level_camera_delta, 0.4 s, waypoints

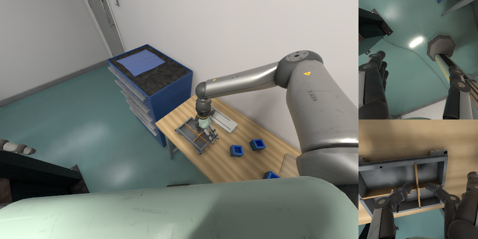R 143 661 359, 11 99 -12, 68 -16 -72, 26, tips 0 -22 145, 23 97 134, 0 21 146, -23 97 133. L -486 314 107, 0 100 0, 100 0 7, 126, tips 0 76 145, 23 -74 147, 0 -74 147, -23 -74 147. Base. Camera 720, 0 83 56, 100 0 0

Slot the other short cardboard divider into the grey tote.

R512468529503530500501t500499500i500505496m500501500r500503497 L500500500500500500500 B500500500
